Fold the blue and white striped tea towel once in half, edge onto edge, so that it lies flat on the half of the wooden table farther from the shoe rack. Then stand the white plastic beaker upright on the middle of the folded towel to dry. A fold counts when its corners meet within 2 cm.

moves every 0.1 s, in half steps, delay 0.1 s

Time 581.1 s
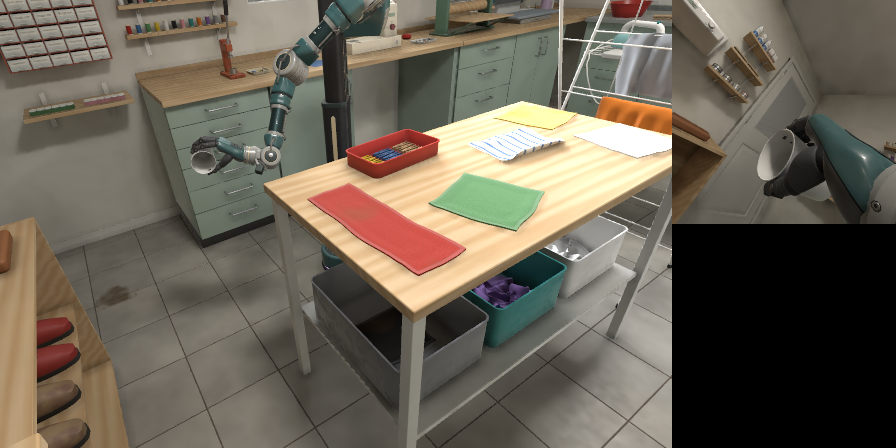C532 R385624560409539488461408493072t515503626i521589626m504591626r487592622l473590609e459567617

R504458502e502462494
R502458501e504462495
R501458503e502462494
R503458503e502462494
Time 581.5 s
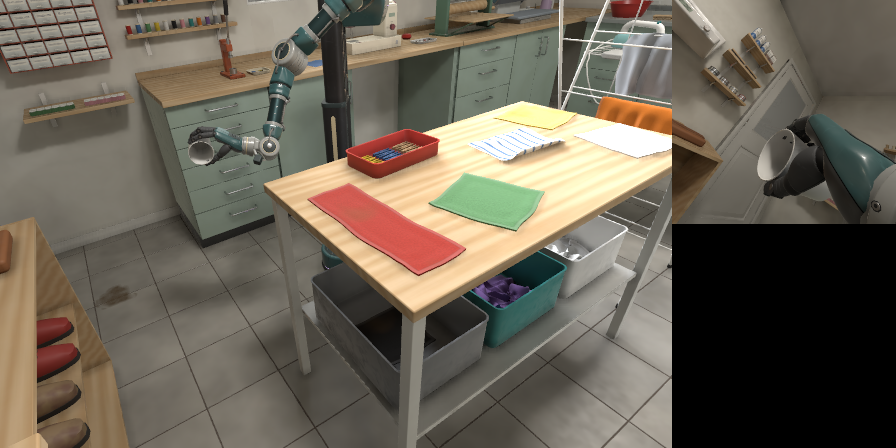C532 R385615560409539488461408493072t515503626i521589626m504591626r487592622l473590609e460556617

R504458502e502462494
R504462502e506466492
R502468501e510470487
R502476501e509478489
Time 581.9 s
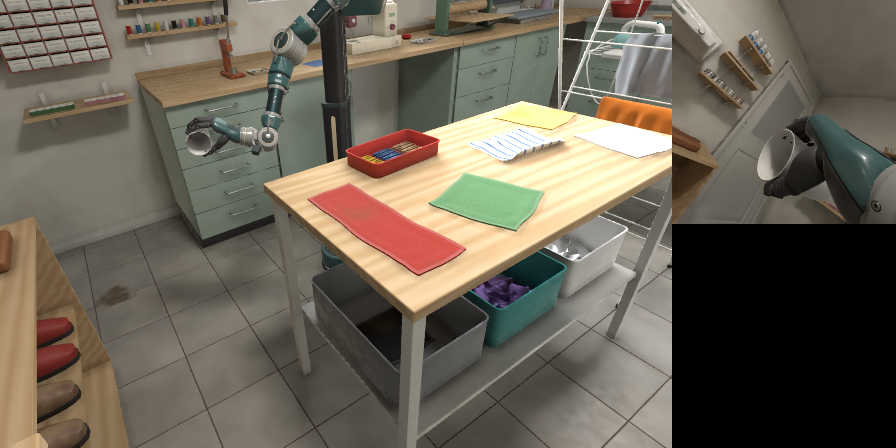C532 R385607560409539488461408493072t515503626i521589626m504591626r487592622l473590609e460549617

R502484501e506488492
R504490502
R504494502
hold
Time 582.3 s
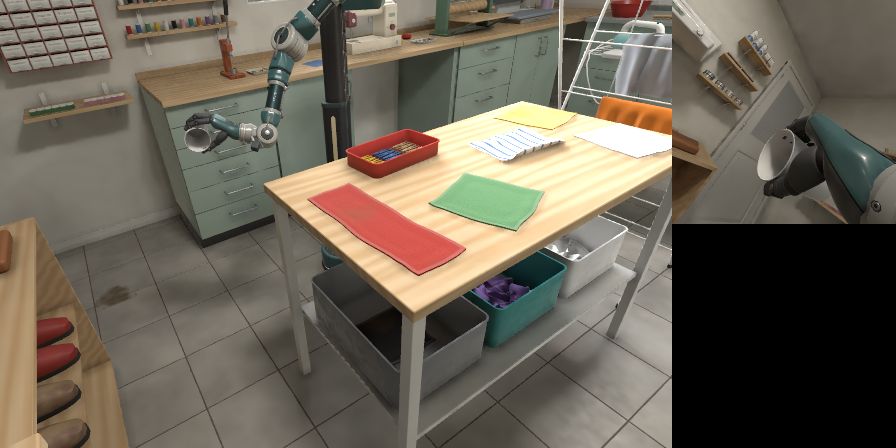C532 R385606560409539488461408493072t515503626i521589626m504591626r487592622l473590609e461547616

hold
R508498471497498492500
R516498439494498484500
R524496415491498476500
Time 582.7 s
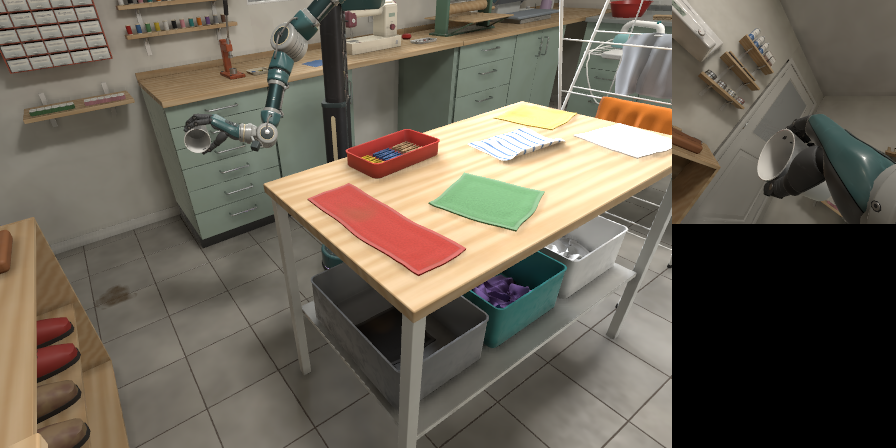C532 R386606554411544486456410495072t515503626i521589626m504591626r487592622l473590609e461546614

R530496406491496474500
R537494400492494473500
R542492398490492472500
R546488400490490474500
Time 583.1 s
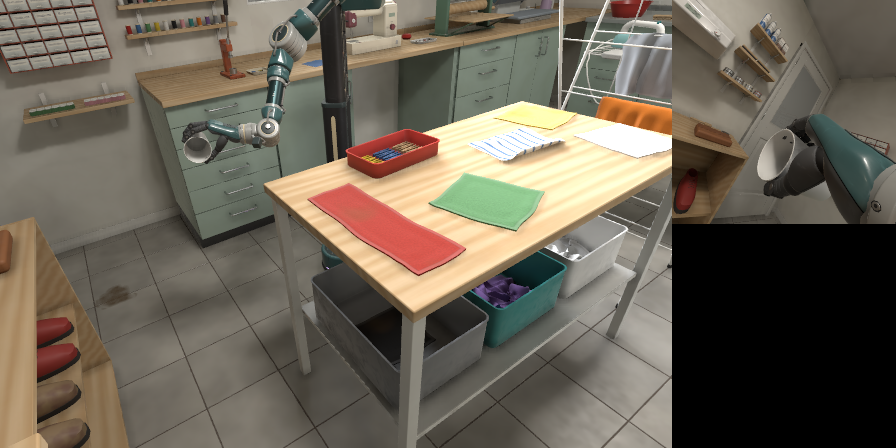C532 R394606532422560480440420498072t515503626i521589626m504591626r487592622l473590609e461544606

R549486402490488474500
R553484403491488474500
R557480405491486476500e507486455
R560478408491484476500
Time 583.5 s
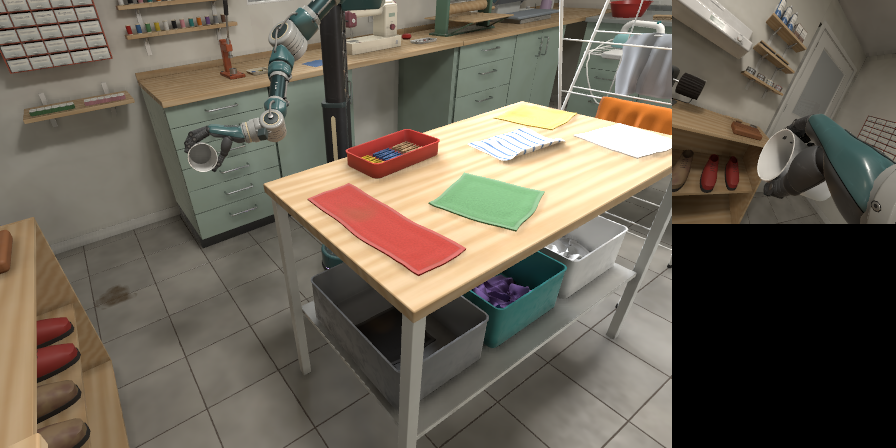C532 R405604511437571470426433497072t515503626i521589626m504591626r487592622l473590609e462542598

R563476412493482477500
R567476416492482479500
R573474418492480479500
R576474422492478479500
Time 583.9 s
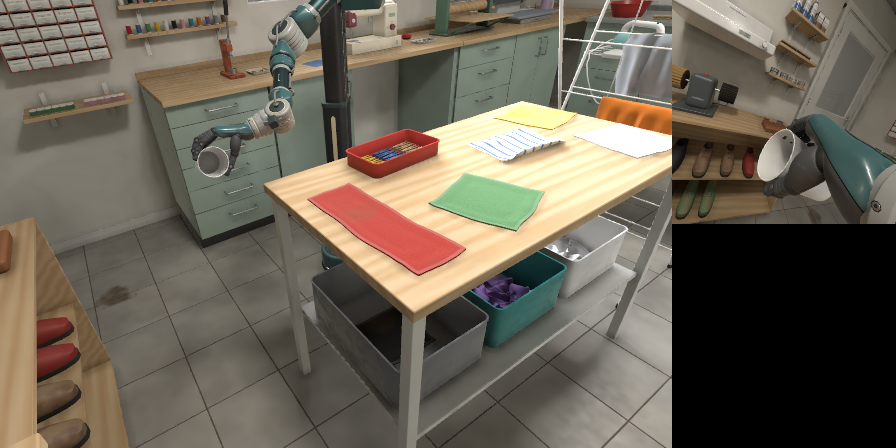C532 R419599493454578458417445490072t515503626i521589626m504591626r487592622l473590609e463540592

R578472425489478480500e507488468
R582474431489478480500
R587472435491476481500
R591474441491474481500
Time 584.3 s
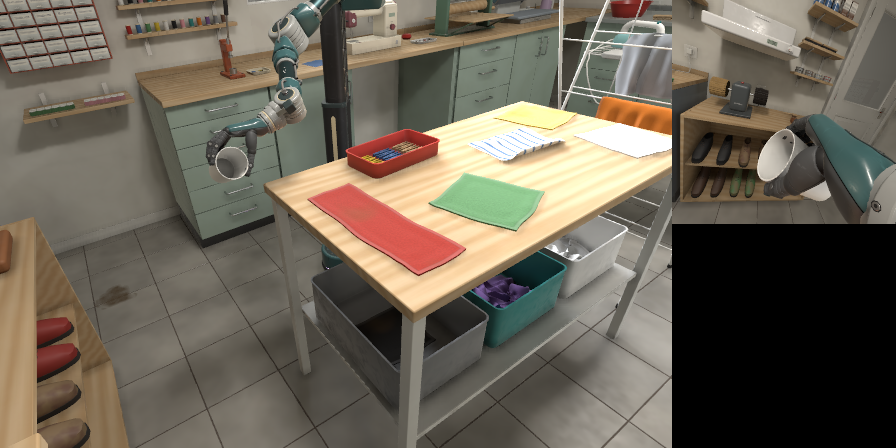C532 R435595479471580448413456481072t515503626i521589626m504591626r487592622l473590609e464539588

R595474448490472483500e508494482
R599476454490472483500e507494483
R601476459490470483500e506496485
R604478467488470482500e507502490
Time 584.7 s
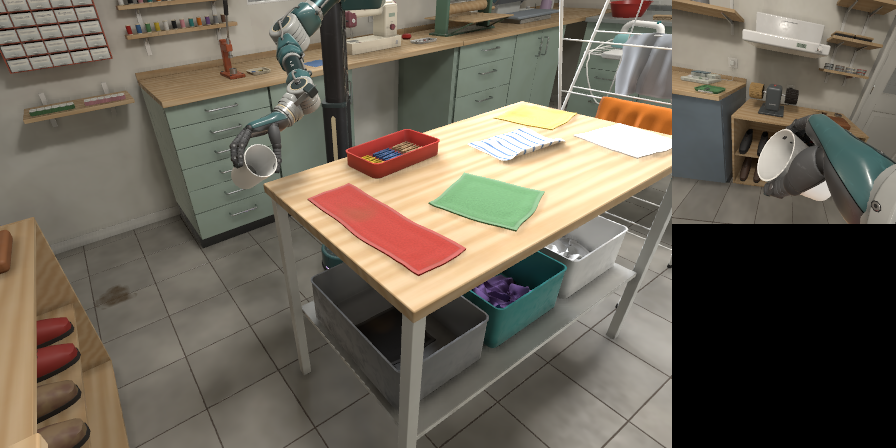C532 R458590466496579438413467463072t515503626i521589626m504591626r487592622l473590609e465538585

R605480474488470482500e508504492
R608482484490470483500e507506494
R610482489490468483500e508506497
R611482496490468483500e507508499
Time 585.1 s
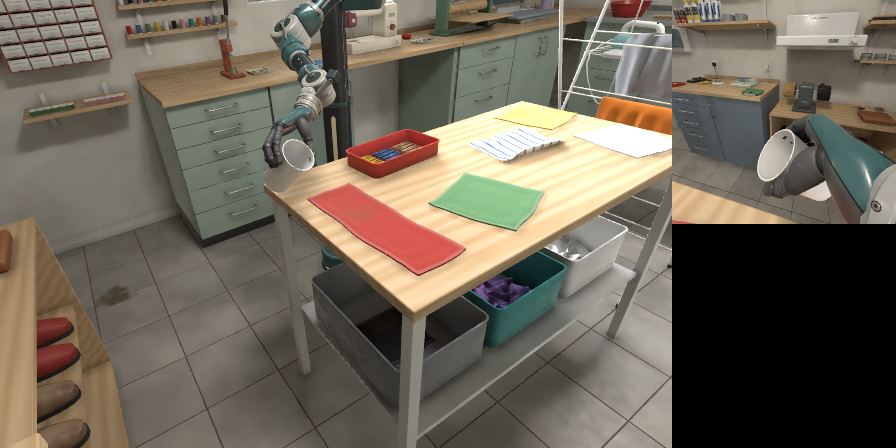C532 R482586462520573434419474447072t515503626i521589626m504591626r487592622l473590609e466539584

R610482502490470483500e509510500
R610482509490470483500e508510501
R609482515491470481500e508510501
R609482521493470482500e510512502
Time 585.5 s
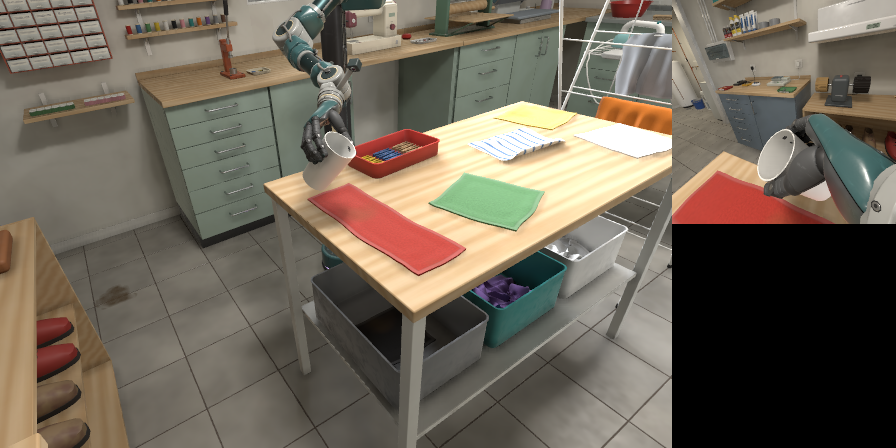C532 R505582464543564437429480432072t515503626i521589626m504591626r487592622l473590609e467541586

R607482525493470482500e510514502
R607484529493470482500e511514500
R606486533493470482500e512514498
R607484536495472482500e513514499
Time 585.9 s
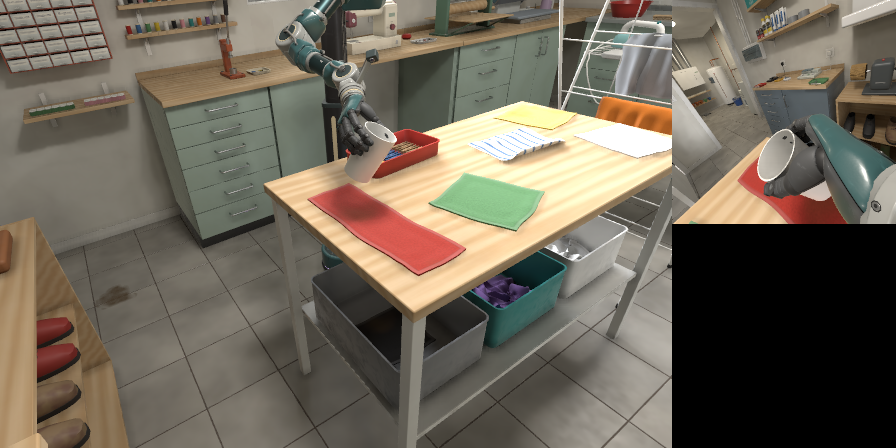C532 R528578470564554445443485419072t515503626i521589626m504591626r487592622l473590609e469544587

R604486541496472483500e516514498
R605488546496472483500e517514496
R602494547496472483500e518514495
R601496548498474484500
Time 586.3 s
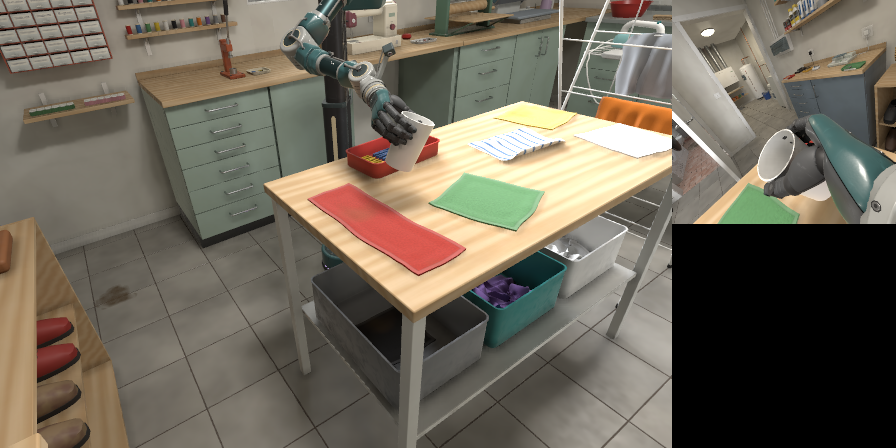C532 R548575478578545456457489411072t515503626i521589626m504591626r487592622l473590609e471547588

R599496552500474485500
R600498557502474486500
R597502558504474486500
R599506558504474486500
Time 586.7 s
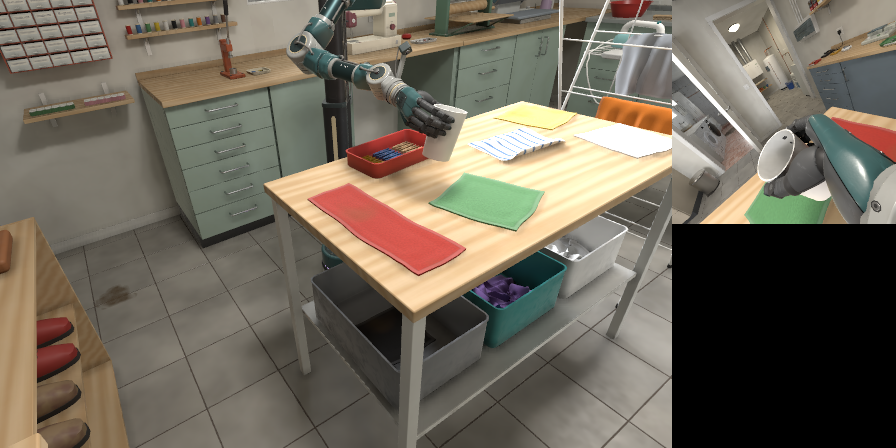C532 R571575491590535474475494403072t515503626i521589626m504591626r487592622l473590609e477551587

R596508559503474488500
R595510563504474491500
R591510566506476492500
R590512568506476492500
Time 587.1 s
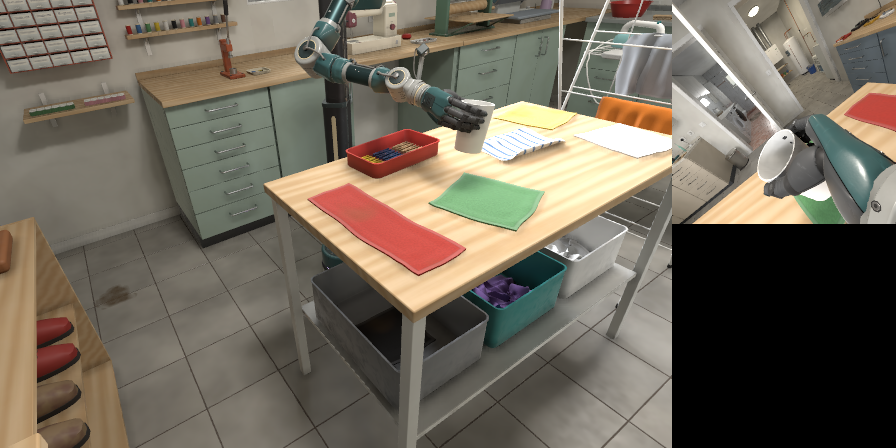C532 R591577505596528492493499400072t515503626i521589626m504591626r487592622l473590609e483555585

R590512570506476492500
R586512572505474493500
R583514575507474494500
R581514579507474494500
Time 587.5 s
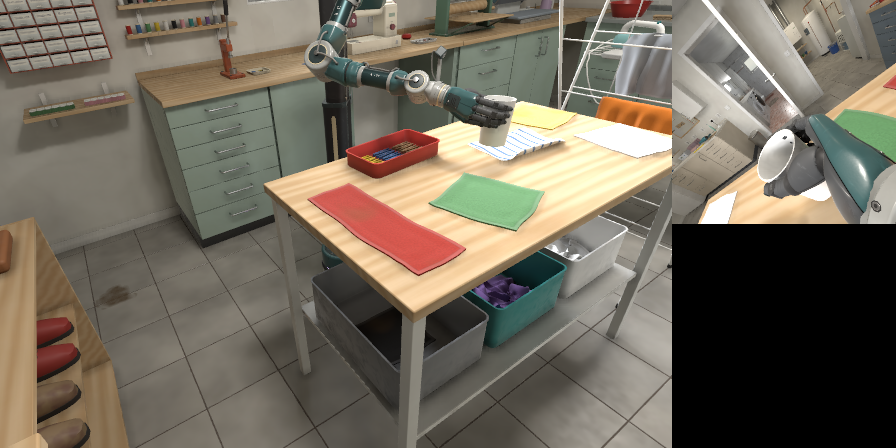C532 R610579521597523511511503401072t515503626i521589626m504591626r487592622l473590609e490557582

R580512581506474496500
R577512584503474497500
R572514586503474497500
R568514589505472498500
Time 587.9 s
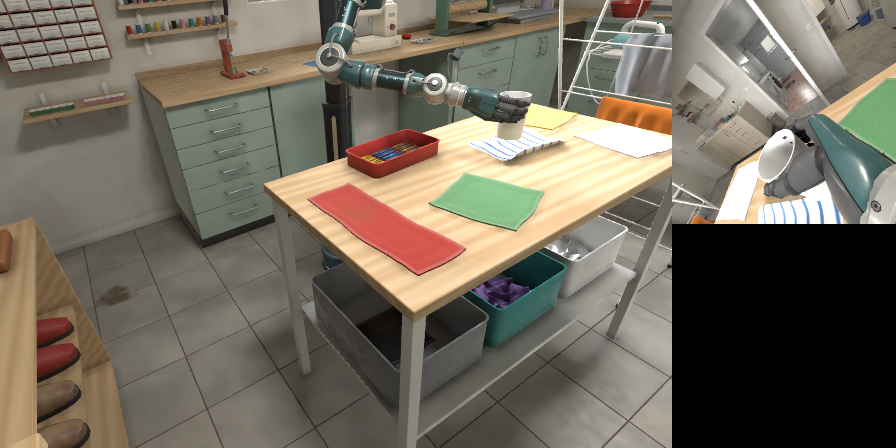C532 R626582539594519530529506404072t515503626i521589626m504591626r487592622l473590609e498559578

R565512592504472500500
R558512588503474499500
R549510582502474501500
R536508572502478501500
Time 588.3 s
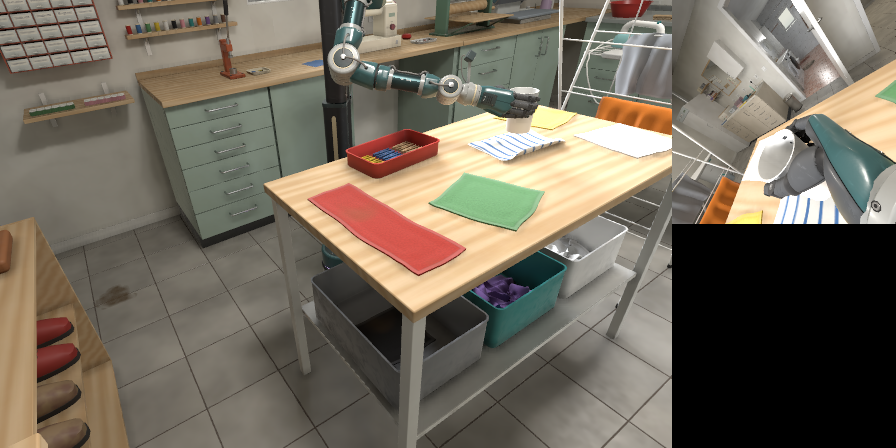C532 R638585558586518548547508412072t515503626i521589626m504591626r487592622l473590609e506558574

R527506558502482501500
R513506536
R503500514500496500500
hold
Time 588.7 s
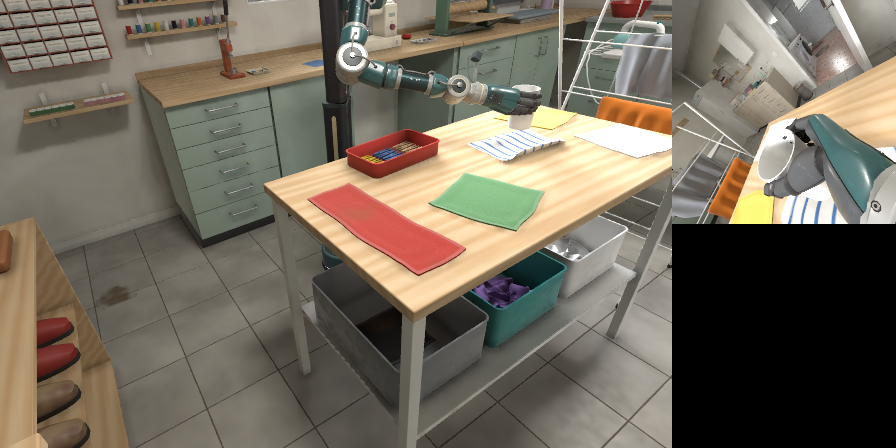C532 R641586566582517554554509416072t515503626i521589626m504591626r487592622l473590609e510558572

hold
R499498502
hold
hold
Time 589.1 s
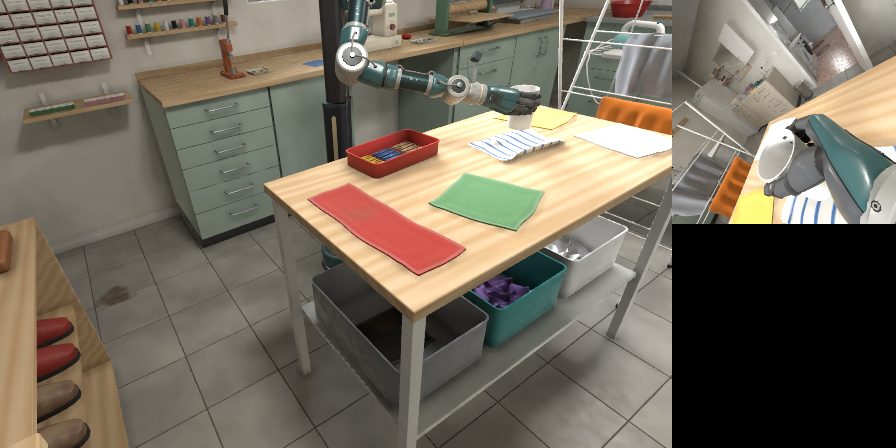C532 R641586566582517555554509416072t515503626i521589626m504591626r487592622l473590609e510558572

R500498504
hold
hold
hold
R497512503
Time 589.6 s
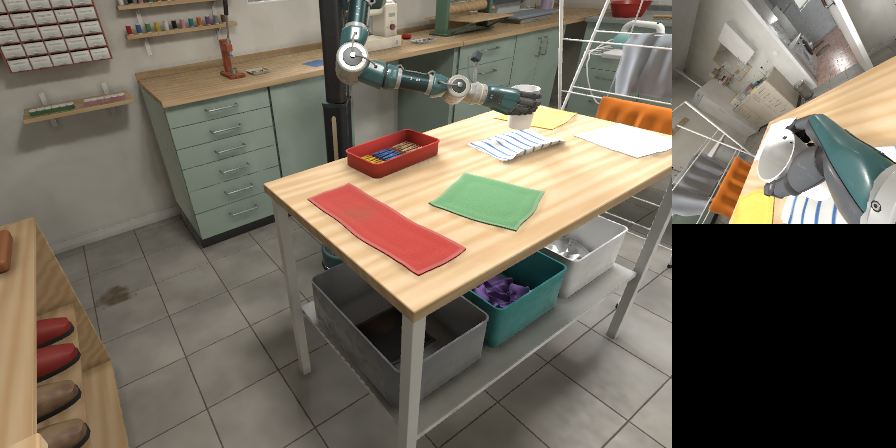C532 R642586566582517555554509416072t515503626i521589626m504591626r487592622l473590609e510558572

R497526503
R498534504
R499536502
R499538502
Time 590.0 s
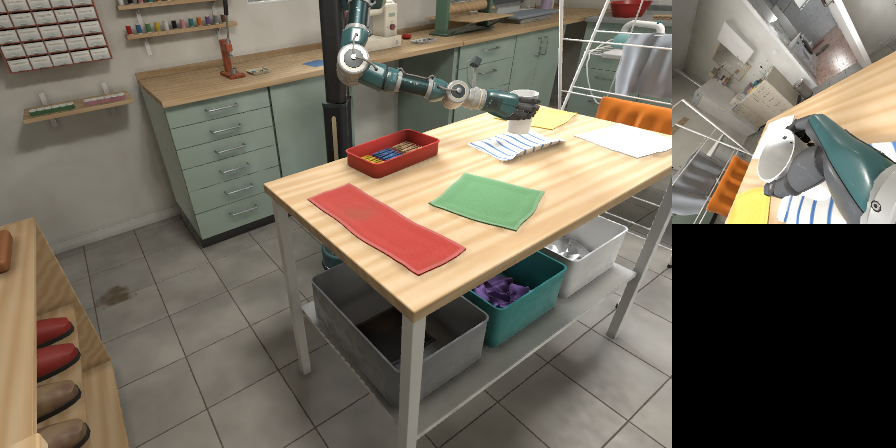C532 R641591566582517555554509416072t515503626i521589626m504591626r487592622l473590609e511559574

R497536503
R497532503499500502500
R498526504
R498520504
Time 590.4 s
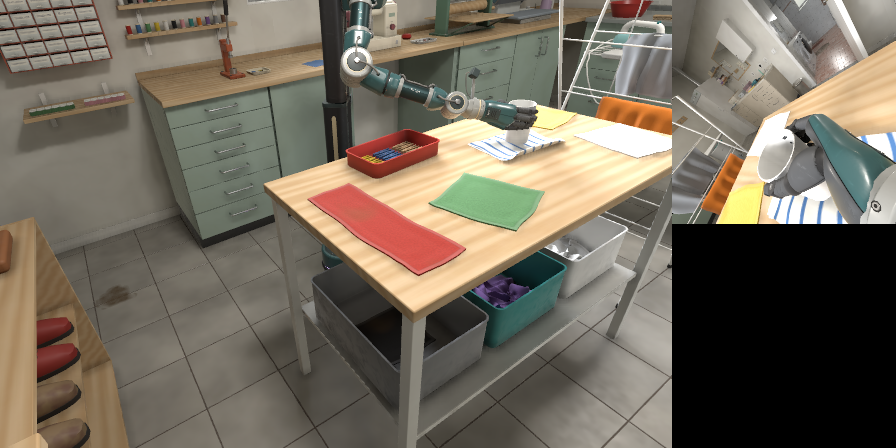C532 R641599566582518555554510416072t515503626i521589626m504591626r487592622l473590609e514562577

R499514502
R497506501
hold
hold
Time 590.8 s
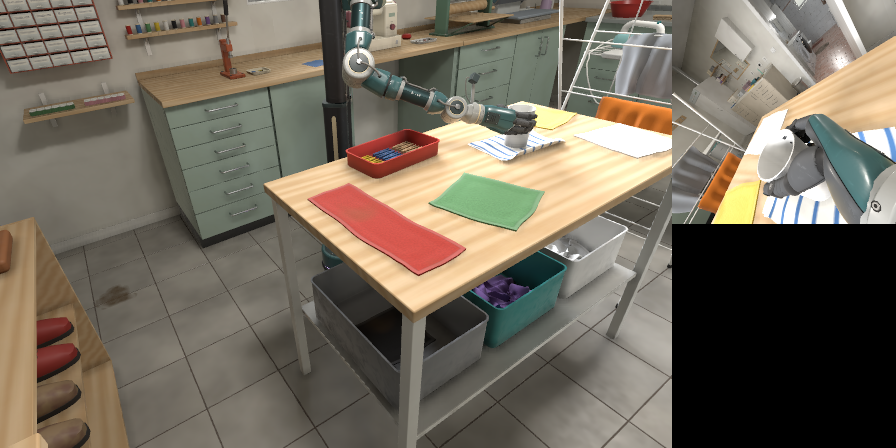C532 R641601566582518555554509416072t516503626i521589626m504591626r487592622l473590609e514562577

hold
Rt499512500i499493500m500497500r501498500
Rt499500500i500500501m500500501r500501500
Rt500499500i500501500m500501500l500501500
Rt499499501i500501500m500502500r500502500l500502499
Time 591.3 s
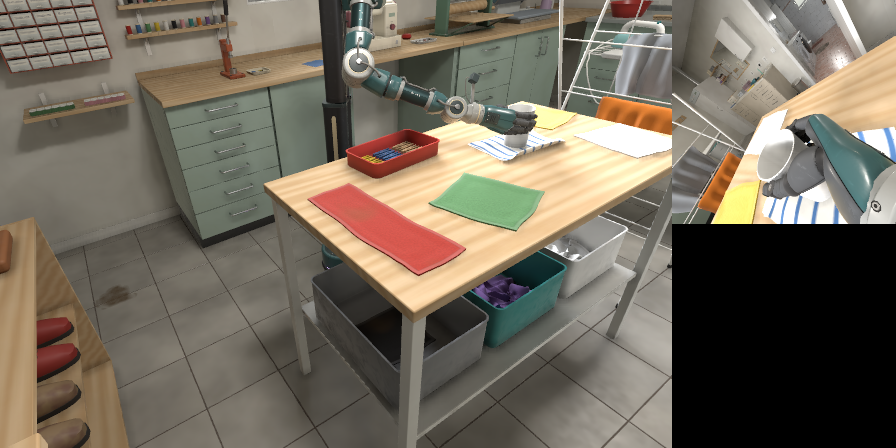C532 R641602566582518555554509416075t516501626i521590627m504591626r488593622l473590609e514562577

Rt499499501i500502500m500503500r500503500l500503499
R498500504t500499500i500503500m500503500r500503500l500504499
Rt499493498i500508500m500512499r500508500l499510495
Rt499490497i499511498m500512499r500508500
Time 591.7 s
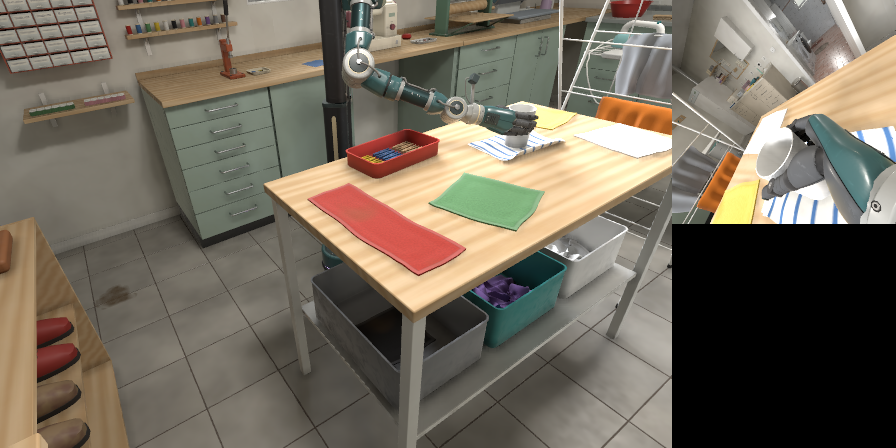C532 R641602566582518555554509416081t516498626i522594626m504595626r488596622l473593608e514563577

Ri500510497r500508499
Rr500505499l499506497
Rl499506497
Rt500499500r500502500l499506497
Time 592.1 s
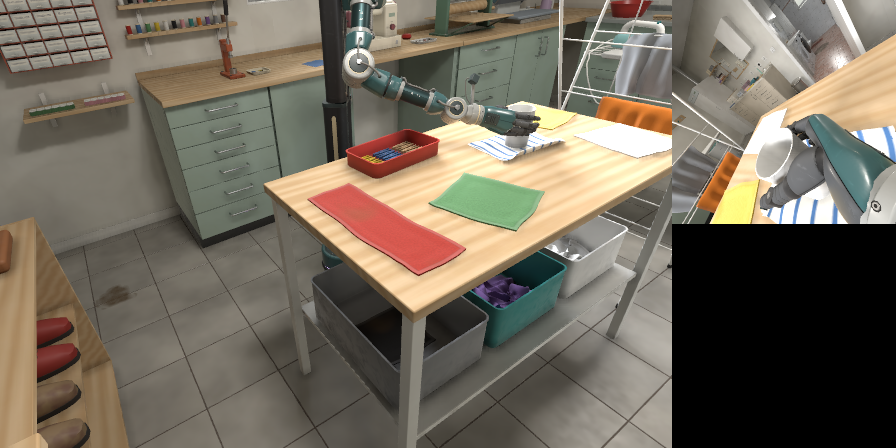C532 R641602566582518555554509416096t515488623i521601626m504606625r487606621l473601604e514563577

hold
hold
hold
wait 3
R485486494
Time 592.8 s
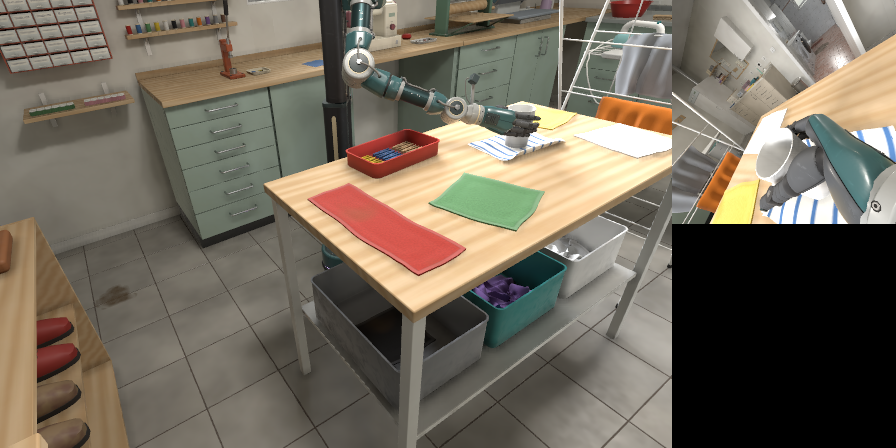C532 R641602566582518555554510416096t515488623i521601626m504606625r487607622l472605602e514563577

R470474483
R456464472
R448460469
R447452466
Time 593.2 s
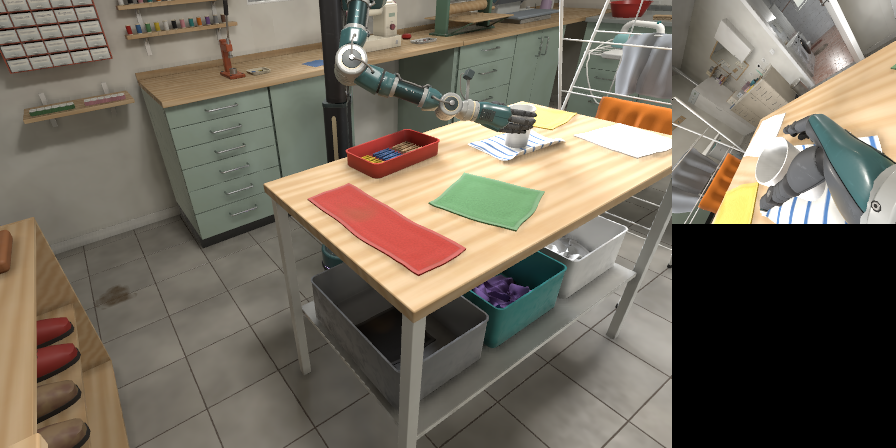C532 R635597562582518555554510416096t515488623i521601626m504606625r487607622l472605602e509559574

R450446470499500497500
R455440474
R460436476
R462434477
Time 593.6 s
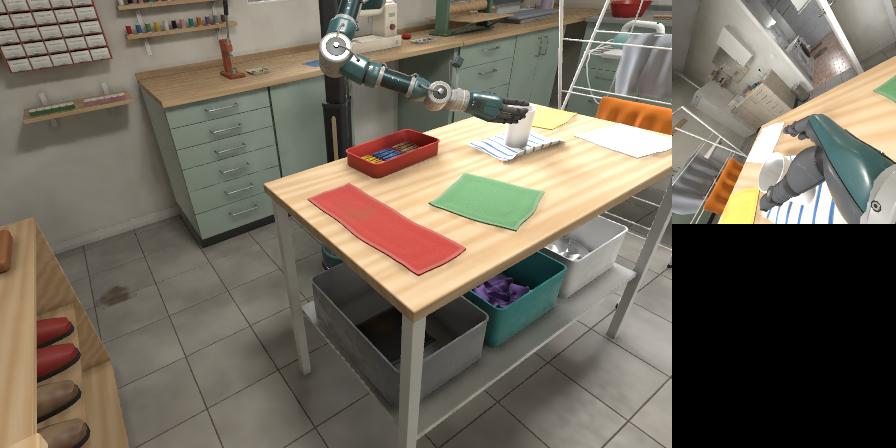C532 R625586555582518554554509416096t515488623i521601626m504606625r487607622l472605602e498550568

R462434477
R463438480
R467442481
R473450486
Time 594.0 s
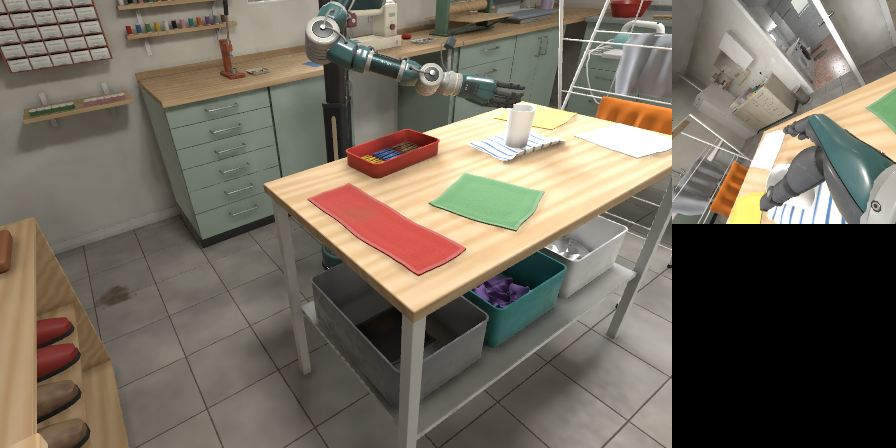C532 R617573550582518555554509416096t515488623i521601626m504606625r487607622l472605602e489539562

R481460489
R489478495
hold
R499500502
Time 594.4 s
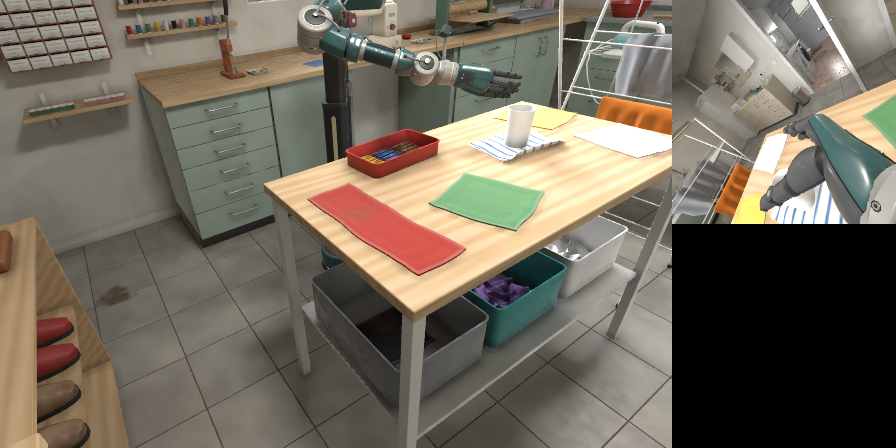C532 R613566548582518555554509416096t515488623i521601626m504606625r487607622l472605602e485532560

hold
R499500502
hold
R499500502
R497500501
hold
